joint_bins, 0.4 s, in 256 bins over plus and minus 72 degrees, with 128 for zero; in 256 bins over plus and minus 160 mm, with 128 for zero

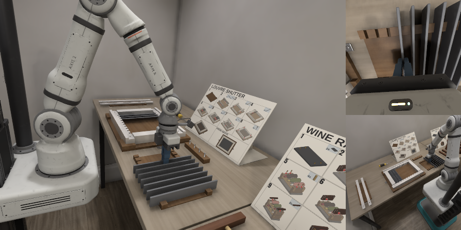R joints 16 15 134 0 31 -18, 406 -102 36, 0 0 -100, 4 -100 0, 5. Torso joints 429. Base. Camera 126 -706 445, 41 85 -32, 91 -41 9

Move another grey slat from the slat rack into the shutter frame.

128 125 127 128 132 128 0 128 128 128 128
